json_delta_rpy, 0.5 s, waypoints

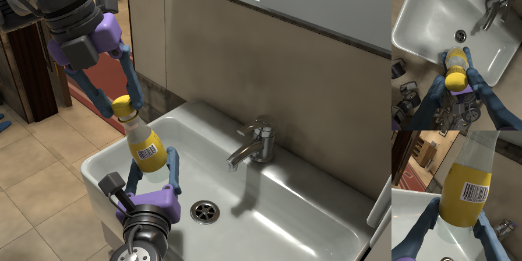R 503 294 955, 3 100 -1, 94 -2 34, 46. L 457 290 1082, 35 -1 -94, 94 0 35, 31. Camera 549 -157 1401, 4 77 -64, 100 -2 3

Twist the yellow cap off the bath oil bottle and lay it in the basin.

{"right": {"position": {"x": -0.2, "y": -0.2, "z": 0.5}, "rotation": {"roll": 0.4, "pitch": -0.3, "yaw": -0.1}, "grip": 0.36}, "left": {"position": {"x": -2.1, "y": 0.1, "z": 6.0}, "rotation": {"roll": -2.2, "pitch": 0.5, "yaw": 6.1}, "grip": 0.00}}
